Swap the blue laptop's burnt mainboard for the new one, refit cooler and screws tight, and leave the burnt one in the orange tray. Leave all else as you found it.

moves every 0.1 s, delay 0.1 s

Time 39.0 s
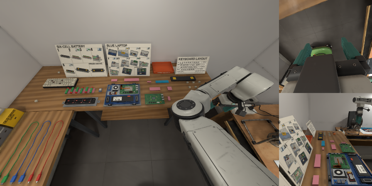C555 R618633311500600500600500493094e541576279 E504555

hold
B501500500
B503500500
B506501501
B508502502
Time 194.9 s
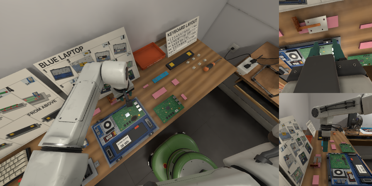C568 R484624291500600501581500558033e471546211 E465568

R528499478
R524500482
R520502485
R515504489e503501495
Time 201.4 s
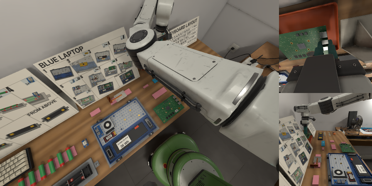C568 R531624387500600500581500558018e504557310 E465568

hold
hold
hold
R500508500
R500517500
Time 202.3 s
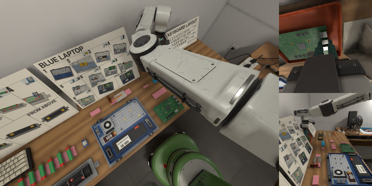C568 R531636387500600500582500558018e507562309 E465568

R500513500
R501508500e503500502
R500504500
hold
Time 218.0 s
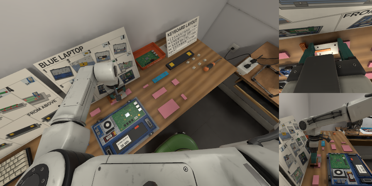C568 R467639305500600500582500558071e468550228 E465568

R500500500500500500490
R500500500500500500490
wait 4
R500492500
R500484499e497488497
R502472496e496481493
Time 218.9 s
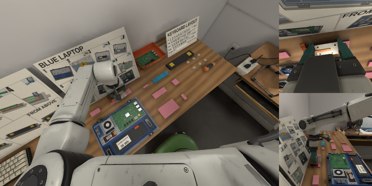C568 R467636305500600500582500558071e467548227 E465568

R504467490e497478486
R511472475e501481472
R517483460e506486460
R520493455e510492456
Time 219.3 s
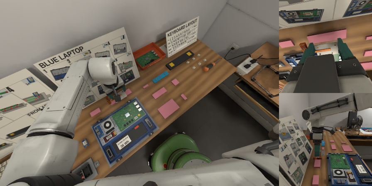C568 R471626295500600500582500558071e468541217 E465568

R519498458e511492460
R516501463e511493466
R514502468e512498470
R511506476e510501478
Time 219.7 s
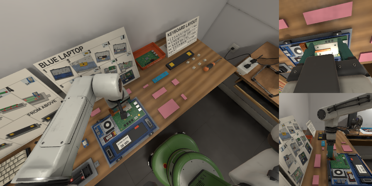C568 R477625279500600500582500558071e473539202 E465568

R508510483
R504511491
R502509496
R501505499
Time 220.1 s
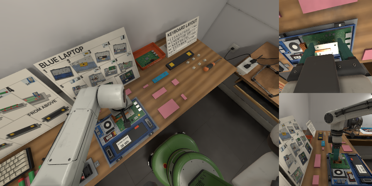C568 R480630275500600500582500558071e475541198 E465568

R500502500
hold
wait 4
R500502500
R500505500
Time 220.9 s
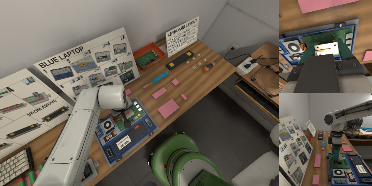C568 R480630275500600500582500558071e475541198 E465568

R501507500
R501507500
R500507500
R500507500
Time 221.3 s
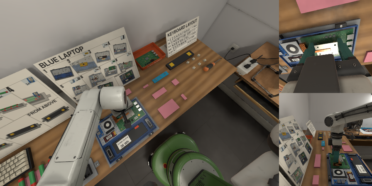C568 R480633275500600500582500558071e475543199 E465568

R500506499
R500505499
hold
R500501500
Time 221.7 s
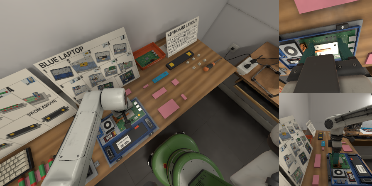C568 R480636275500600500582500558071e475545199 E465568

hold
hold
R500500500500500500514
R500500500500500500513
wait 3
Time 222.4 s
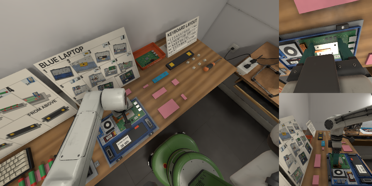C568 R480636275500600500582500558080e475545199 E465568

hold
R501497500
R501493500
R500489500
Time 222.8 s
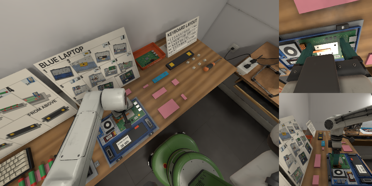C568 R480635275500600500582500558084e475544199 E465568

R500488500
R500490500
hold
R500498500
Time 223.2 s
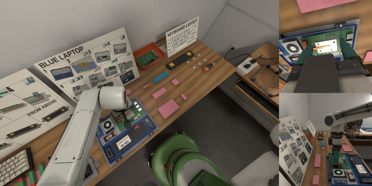C568 R480631275500600500582500558084e475542198 E465568

hold
hold
R500493500500500500460
R502485502500500500460
R510481510500500500460e494491509
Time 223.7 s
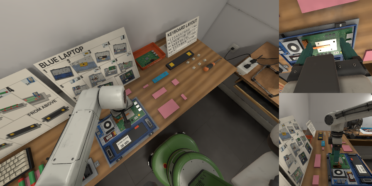C568 R480629275500600500582500558084e475540198 E465568

R520483521e489495522
R530489533e485503535
R537496540500500500460
R540500543500500500460
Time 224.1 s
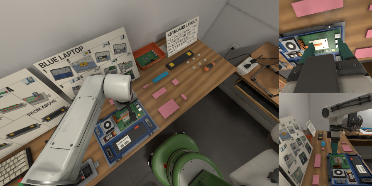C568 R489623285500600500582500558062e470541211 E465568

R541500543500500500460
R541499543500500500465e493516560
R541500543e497515562
R540500543e502515562
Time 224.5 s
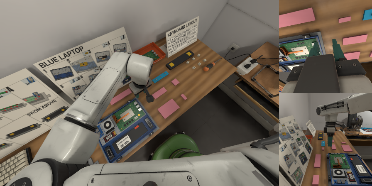C568 R506623303500600500582500558032e466548235 E465568

R540500543e507516561
R540500543e511514561
R538500542e514512558
R536500539e516509552
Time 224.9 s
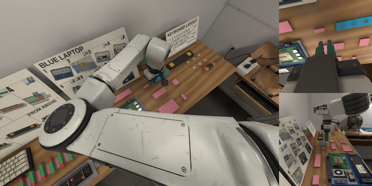C568 R522623320500600499581500558014e471554261 E465568

R532501534e518508546
R527506529e517508537
R522511523
R514516514
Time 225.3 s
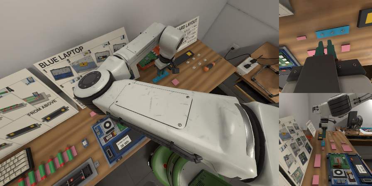C568 R534625334500600499581500558014e478558277 E465568

R507518507
R501516502
R500512500
R500506500
